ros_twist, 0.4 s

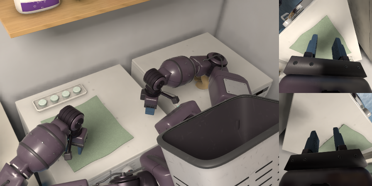R 535 -93 136, 4 -1 -100, -74 67 -4, 40. L 509 279 142, 3 2 -100, 69 72 3, 41. Camera -180 498 1123, 58 -42 -70, -55 -83 5

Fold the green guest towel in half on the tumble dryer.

right_twist: {linear: {x: -0.011, y: 0.104, z: -0.043}, angular: {x: -0.03, y: -0.03, z: 0.69}}
right_gripper: {position: 0.040}
left_twist: {linear: {x: -0.002, y: -0.011, z: -0.047}, angular: {x: 0.04, y: -0.04, z: -0.64}}
left_gripper: {position: 0.041}
